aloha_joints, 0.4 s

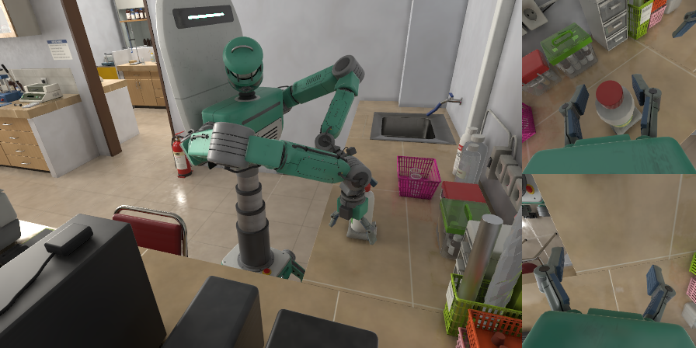R joints 117 33 50 93 -64 -62 -33, 557 -245 140, 2 9 -100, 98 -20 0, 114. L joints 119 2 54 112 -144 -62 123, 545 -49 192, 83 -26 -50, -30 -95 0, 69. Torso joints 306. Base. Camera 761 -1012 766, -49 73 -47, 85 53 -7
[2.069, 0.028, 0.944, 1.956, -2.521, -1.078, 2.138, 0.60, 2.050, 0.581, 0.869, 1.620, -1.115, -1.085, -0.580, 0.98, 0.306, 0.000, 0.000, 0.000]

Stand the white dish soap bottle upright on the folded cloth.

[2.069, 0.034, 0.941, 1.960, -2.525, -1.077, 2.139, 0.62, 2.049, 0.578, 0.869, 1.617, -1.113, -1.085, -0.580, 0.98, 0.306, 0.000, 0.000, 0.000]
